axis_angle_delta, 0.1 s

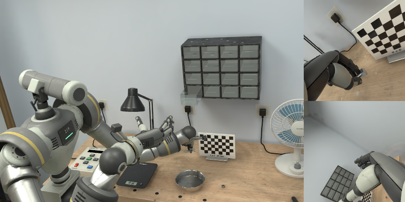R 485 -38 618, -25 96 16, 96 26 -10, 81, tips 13 -10 103, 18 89 104, 3 89 105, -11 90 102, -24 88 86. L 405 608 103, -1 9 -100, 40 -91 -9, 5, tips 12 -29 105, 20 -46 106, 5 -46 105, -9 -35 47, -18 -35 43. Camera 831 -867 1055, -36 85 -39, 93 34 -11

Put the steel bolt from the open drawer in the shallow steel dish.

right position: 0.0 0.0 0.0; rotation: 0.18 -0.06 -0.98 0.1
left position: 0.6 -3.0 -0.1; rotation: 0.67 0.10 -0.73 8.9; gripper: 0.0; thumb: 0.1 -1.4 -0.5; index: -0.1 0.7 -0.2; middle: -0.1 0.6 -0.3; ring: 0.0 0.0 0.0; little: 0.0 0.0 0.0
